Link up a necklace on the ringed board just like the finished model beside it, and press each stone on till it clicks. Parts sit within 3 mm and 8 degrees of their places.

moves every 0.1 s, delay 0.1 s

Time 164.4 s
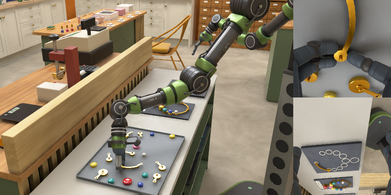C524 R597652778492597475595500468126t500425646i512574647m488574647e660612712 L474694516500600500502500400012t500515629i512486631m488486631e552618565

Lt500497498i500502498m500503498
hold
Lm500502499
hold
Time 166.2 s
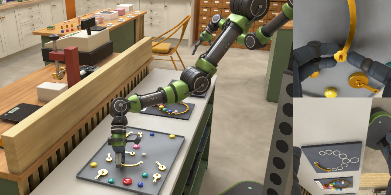C524 R597652778492597475595500468126t500425646i512574647m488574647e660612712 L474691516500600501502501400012t500515629i512486631m488486631e553618565

hold
hold
hold
hold
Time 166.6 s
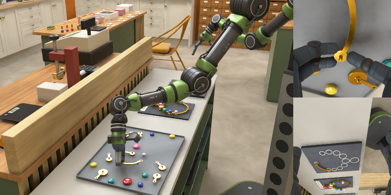C524 R597652778492597475595500468126t500425646i512574647m488574647e660612712 L474689516500600501502501400012t500515629i512486631m488486631e553619565

L501498501
L502497502
L502494506500502500500
L503492510500504500500
L504489518500507500500
L506490524500509500500
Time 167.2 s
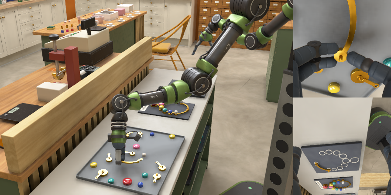C524 R597652778492597475595500468126t500425646i512574647m488574647e660612712 L474687518500600500499500400012t500515629i512486631m488486631e555621567

L506491529500511500500
L507494532500512500500
L508496533500512500500
L508497534500513500500
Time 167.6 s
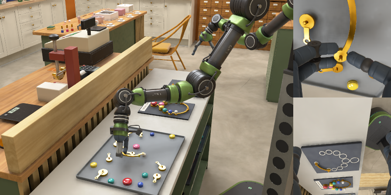C524 R597652778492597475595500468126t500425646i512574647m488574647e660612712 L476685528500600500486500401012t500515629i512486631m488486631e562626573

L509498534500513500500
L508499534500513500500
L509499534501513500500
L509499533501513500500
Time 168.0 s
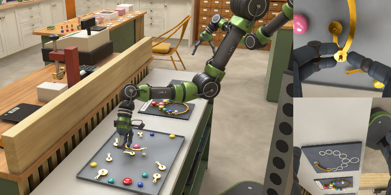C524 R597652778492597475595500468126t500425646i512574647m488574647e660612712 L479685542500600500469500405012t500515629i512486631m488486631e568630578

L509498533501513500500
L508499533500513500500
L508499533500513500500
L508500533500513500500
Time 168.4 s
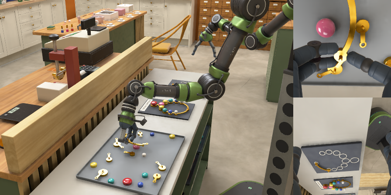C524 R597652778492597475595500468126t500425646i512574647m488574647e660612712 L481684553500600500455500411012t500515629i512486631m488486631e575632582

L508499533501513500500
L509499533501513500500
L509498533500513500500
L509499533500513500500
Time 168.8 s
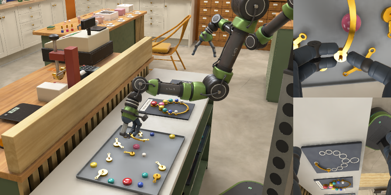C524 R597652778492597475595500468126t500425646i512574647m488574647e660612712 L484684565500600500441500419012t500515629i512486631m488486631e580634585

L508499534500513501500
L508499534501513500500
L508499533501513500500
L509498533501513500500
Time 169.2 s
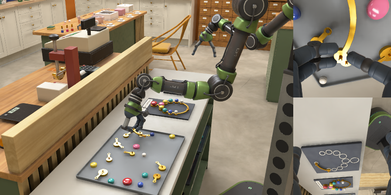C524 R597652778492597475595500468126t500425646i512574647m488574647e660612712 L486684577500600500429500429012t500515629i512486631m488486631e585636587

L509498532500513500500
L508497532500513500500
L508498533500513500500
L508499534501513500500
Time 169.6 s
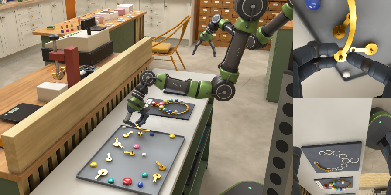C524 R597652778492597475595500468126t500425646i512574647m488574647e660612712 L489684587500600500420500440012t500515629i512486631m488486631e589636589

L507500534501513500500
L507500533501513500500
L508500533500513500500
L508500533500513500500
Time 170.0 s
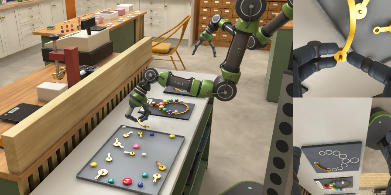C524 R597652778492597475595500468126t500425646i512574647m488574647e660612712 L491684599500600500412500453012t500515629i512486631m488486631e591637590

L509499534501513500500
L508498533501513500500
L508498532501512500500
L507498530500512501500
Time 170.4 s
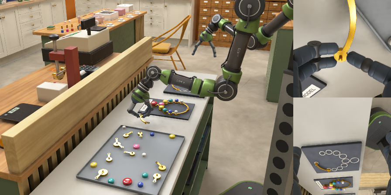C524 R597652778492597475595500468126t500425646i512574647m488574647e660612712 L493684610500600500405500467012t500515629i512486631m488486631e592637591

L507499526501510500500
L505499520501508500500
L503499512501505500500
L502499506
